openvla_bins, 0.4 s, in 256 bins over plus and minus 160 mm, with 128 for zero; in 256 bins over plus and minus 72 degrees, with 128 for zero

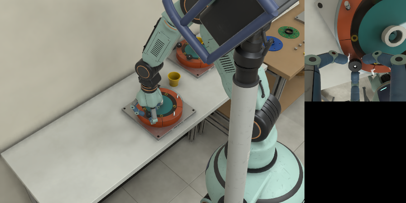R -12 56 1389, -1 70 72, 98 14 -12, 34, tips 0 -25 132, 22 12 132, -22 12 132. Base. Camera 1932, 1 -69 -72

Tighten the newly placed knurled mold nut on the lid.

128 129 127 129 78 77 62 128 128 128 128 129 129 128 128 128 128 128 128
